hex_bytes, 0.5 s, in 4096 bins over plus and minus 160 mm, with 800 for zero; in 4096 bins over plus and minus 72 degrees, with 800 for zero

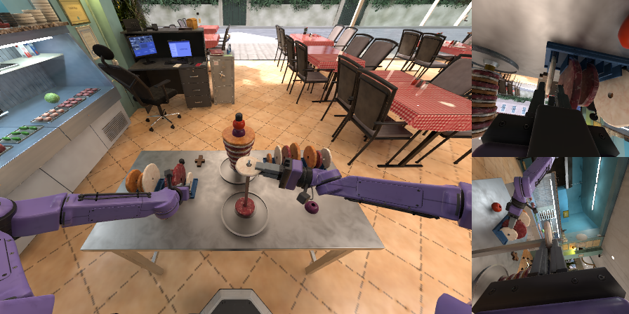R 75 384 335, -96 0 27, 0 -100 0, 9. L -235 606 418, -1 64 77, -100 0 -1, 23. Base. Head 0 45. Camera 718, 0 70 71, 100 0 0

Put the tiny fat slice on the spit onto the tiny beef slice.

81047F7FF800800800EED800800800800800800C07800800800800800
